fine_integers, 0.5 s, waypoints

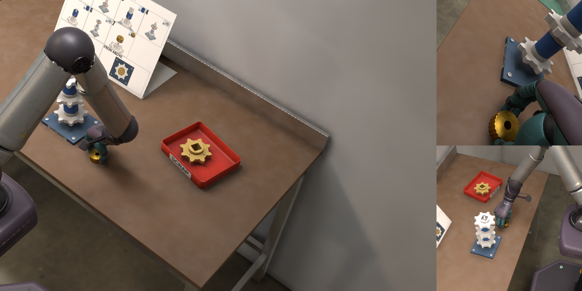R 450 -13 18, 0 0 -100, 35 94 0, 36, tips 15 21 124, 24 72 125, 6 72 125, -10 40 62, -21 39 56. Camera -409 -765 1320, 63 28 -73, 54 -83 15
44986,-1254,1801,-5511,-30912,-5,3626,1511,2074,12434,2424,7186,12540,627,7215,12506,-979,3995,6217,-2064,3922,5597

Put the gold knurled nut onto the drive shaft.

45010,-1298,2620,-5504,-30913,-2,2170,1727,4244,11930,2288,6006,12333,619,6121,12188,-966,4075,5681,-2098,4031,5202
